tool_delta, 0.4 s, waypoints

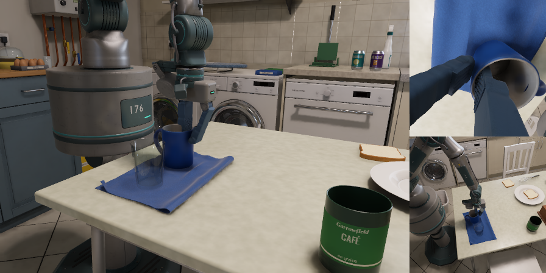R -37 223 723, -2 100 1, -86 -3 51, 7. Camera 294, 0 28 96, 100 -1 0

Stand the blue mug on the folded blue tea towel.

R500500502500500500493
